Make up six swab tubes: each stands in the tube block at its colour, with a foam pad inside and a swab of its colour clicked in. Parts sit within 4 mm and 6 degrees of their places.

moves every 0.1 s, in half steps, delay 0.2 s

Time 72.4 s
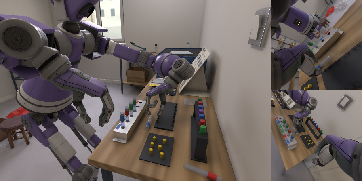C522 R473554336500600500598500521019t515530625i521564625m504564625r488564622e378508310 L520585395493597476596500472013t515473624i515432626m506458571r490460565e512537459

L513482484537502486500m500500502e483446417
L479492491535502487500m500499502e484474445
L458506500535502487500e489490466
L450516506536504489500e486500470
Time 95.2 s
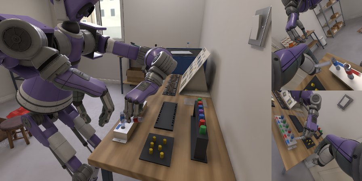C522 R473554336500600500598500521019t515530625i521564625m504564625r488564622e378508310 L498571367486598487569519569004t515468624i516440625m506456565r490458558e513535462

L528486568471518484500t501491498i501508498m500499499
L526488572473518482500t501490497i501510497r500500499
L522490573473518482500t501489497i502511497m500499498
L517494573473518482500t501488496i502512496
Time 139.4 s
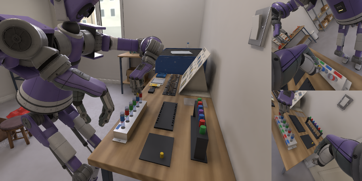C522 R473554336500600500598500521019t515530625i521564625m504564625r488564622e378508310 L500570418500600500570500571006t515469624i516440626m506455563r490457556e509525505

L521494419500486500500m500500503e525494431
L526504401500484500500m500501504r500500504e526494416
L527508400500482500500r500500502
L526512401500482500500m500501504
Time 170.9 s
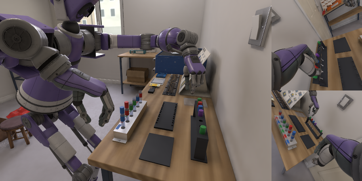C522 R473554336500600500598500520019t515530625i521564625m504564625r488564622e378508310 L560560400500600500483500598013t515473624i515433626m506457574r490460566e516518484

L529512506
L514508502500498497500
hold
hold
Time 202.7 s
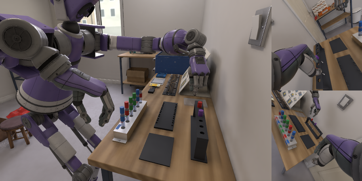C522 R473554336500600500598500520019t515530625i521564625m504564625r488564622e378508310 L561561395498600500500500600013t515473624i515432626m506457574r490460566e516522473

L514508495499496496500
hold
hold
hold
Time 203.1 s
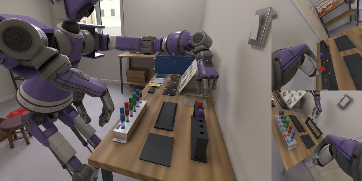C522 R473554336500600500598500521019t515530625i521564625m504564625r488564622e378508310 L565563394500600500496500600013t515473624i515432626m506457574r490460566e516522470

L500514500
L498530501
L498540501
L500540500
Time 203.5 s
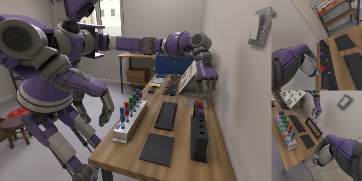C522 R473554336500600500598500521019t515530625i521564625m504564625r488564622e378508310 L565566394500600500496500600013t515473624i515432626m506457574r490460566e516524470

L502530499
L500520500
L500510500
hold
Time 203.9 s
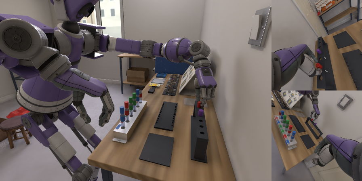C522 R473554336500600500598500521019t515530625i521564625m504564625r488564622e378508310 L565572394500600500496500600013t515473624i515432626m506457574r490460566e516527470

L499500498501502502500
hold
L500500500500500500500
hold
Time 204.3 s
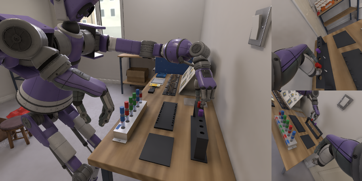C522 R473554336500600500598500521019t515530625i521564625m504564625r488564622e378508310 L565573393499600500497500600013t515473624i515432626m506457574r490460566e515527469

hold
L500498500500498500500t500498500i500504499
L500498500500496500500t500496500i500507500
L500500500500496500500
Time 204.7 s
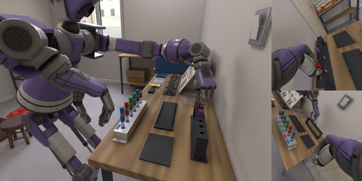C522 R473554336500600500598500521019t515530625i521564625m504564625r488564622e378508310 L565573394500600500496500600013t515473624i515433626m506457574r490460566e515527469

Lt500496500i501505500
L500500500t500497500i501506500
L500496500t500497500
L500480500i500505498
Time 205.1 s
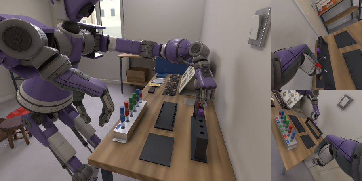C522 R473554336500600500598500521019t515530625i521564625m504564625r488564622e378508310 L565573394500600500495500600006t515469624i516439626m506457574r490460566e516527470

L500462500t501491497i502510496m500500497r500500498
L500442500t502484494i503515493r500500497e504464502
L499428498t502483494i503515494m500500497
L498422501500502500500t501483494i502516494m500500497r500500497
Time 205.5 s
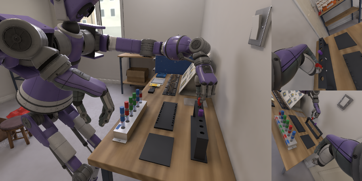C522 R473554336500600500598500521019t515530625i521564625m504564625r488564622e378508310 L565565393500600500495500600004t515468624i516442625m506456572r490460564e516523470

L494422502500506500500m500500497r500500497
L479420515500514500500t502484495m500500497
L456418528500522500500m500500497r500500497
L434434542500526500500e502474555
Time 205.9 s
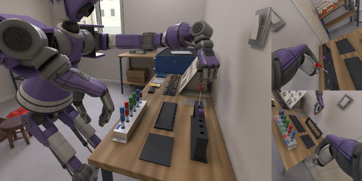C522 R473554336500600500598500521019t515530625i521564625m504564625r488564622e378508310 L563548395500600500500500600003t515467624i516441625m507456569r490460561e517515471

L420456549501528502500m500500497r500499497
L412474555501528502500
L407484558501530502500m500500497r500499498
L404492558500530503500
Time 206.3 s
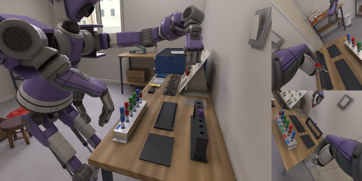C522 R473554336500600500598500521019t515530625i521564625m504564625r488564622e378508310 L547537404501600500520500598003t515467624i516442625m507456566r490459558e516513485

L405498557500528503500e482510569
L404506558501528502500m500499499r500499499e480508565
L405512557502528503500e478512559
L405520557501528504500e476518556
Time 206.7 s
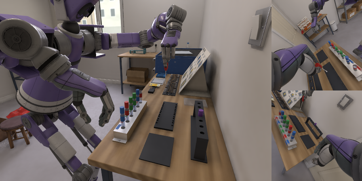C522 R473554336500600500598500521019t515530625i521564625m504564625r488564622e378508310 L526536417502600500540500592004t515467624i516442625m507456564r490458556e512515500

L409528554500528503500e473518556
L426538545500526503500
L443544533501522502500
L468540517501512502500
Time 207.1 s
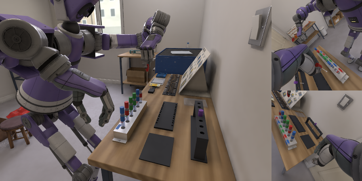C522 R473554336500600500598500521019t515530625i521564625m504564625r488564622e378508310 L508542428501600500557500582004t515467624i516442625m507455563r490457556e506519512

L489532505
L498516501
hold
hold
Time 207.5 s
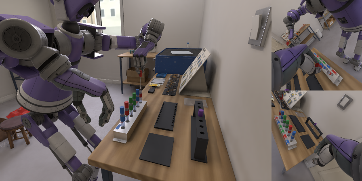C522 R473554336500600500598500521019t515530625i521564625m504564625r488564622e378508310 L504548430500600500562500579004t515467624i516442625m507455563r490457556e504522515

hold
L499512498
L498524497498500501500
L499536498
L500546500
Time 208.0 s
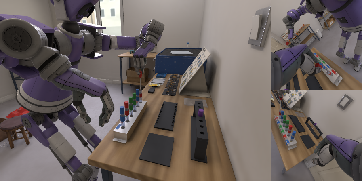C522 R473554336500600500598500521019t515530625i521564625m504564625r488564622e378508310 L504550430500600500562500579004t515467624i516442625m507455563r490457556e504523515

L501552502
L500554500e491514511
L500542500e495510503
L500526500
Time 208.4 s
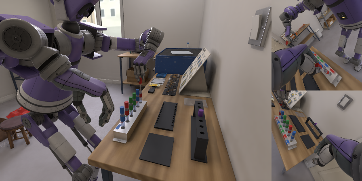C522 R473554336500600500598500521019t515530625i521564625m504564625r488564622e378508310 L504560430500600499561501579004t515467624i516442625m507455563r490457556e502527516

hold
hold
L500500500
L500500500
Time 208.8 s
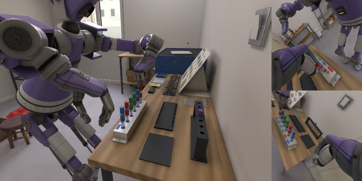C522 R473554336500600500598500521019t515530625i521564625m504564625r488564622e378508310 L504565430500600499562501579004t515467624i516442625m507455563r490457556e502528517

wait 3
L500504497
L500508497
L500510500
L500510503
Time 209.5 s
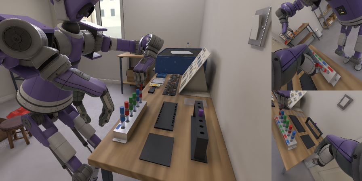C522 R473554336500600500598500521019t515530625i521564625m504564625r488564622e378508310 L504566429500600499562501579004t515467624i516442625m507455563r490457556e502529517

L498510501
L500510500
L500510500
L500508500
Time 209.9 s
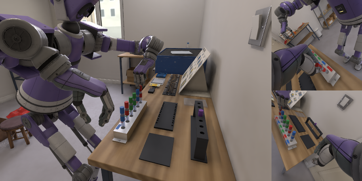C522 R473554336500600500598500521019t515530625i521564625m504564625r488564622e378508310 L503568430500600499562501579004t515467624i516442625m507455563r490457556e502530517

L500506500
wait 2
L500498500
L498494501
L500494500
